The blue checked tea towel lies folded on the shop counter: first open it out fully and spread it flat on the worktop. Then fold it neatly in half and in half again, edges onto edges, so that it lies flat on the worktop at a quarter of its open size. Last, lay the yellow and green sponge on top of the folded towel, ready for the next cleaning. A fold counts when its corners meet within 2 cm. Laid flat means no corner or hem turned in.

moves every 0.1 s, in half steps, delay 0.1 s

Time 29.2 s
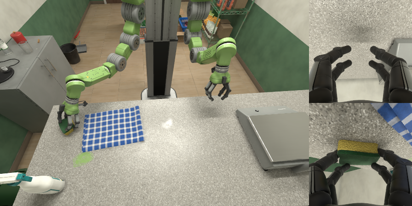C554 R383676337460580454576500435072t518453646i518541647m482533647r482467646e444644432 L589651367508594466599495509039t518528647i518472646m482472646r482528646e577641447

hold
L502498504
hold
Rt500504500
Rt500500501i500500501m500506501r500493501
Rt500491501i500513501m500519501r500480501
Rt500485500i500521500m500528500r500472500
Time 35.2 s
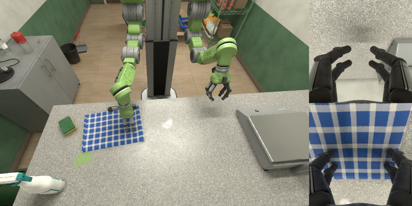C554 R468679347500600500482500598111t518436646i518564646m482564647r482436647e470626424 L590651367508594466599495509039t518528647i518472646m482472646r482528646e577641447

hold
hold
R501502502
R501504502
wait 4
R504502503
R518502500
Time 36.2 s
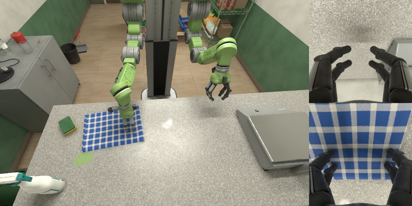C554 R468680347500600500481500598112t518436646i518564646m482564646r482436647e470626424 L590651367508594466599495509039t518528647i518472646m482472646r482528646e577641447

R539502497498502501500
R559502494i500499501
R572502493500504500500
R575500491
R575502491497504499500i500498501
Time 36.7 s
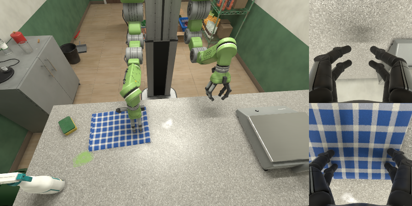C554 R480680345500600501484499599112t518436646i518565647m482565646r482436647e475625422 L590651367508594466599495509039t518528647i518472646m482472646r482528646e577641447

R575502491497506499500
R576502493i500497501m500498501
R576502493499504498500
R575500491499504498500i500497500
R575502491497504499500i500497500
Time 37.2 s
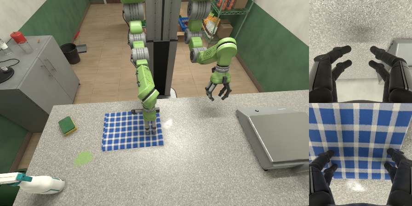C554 R499680343500600501487499599112t518436646i518565647m482564647r482436647e484624418 L590651367508594466599495509039t518528647i518472646m482472646r482528646e577641447

R575502491498504501500i500497500
R575502491498504501500
R573502490497504499500m500498500
R561502493499504498500
R545500497499504498500
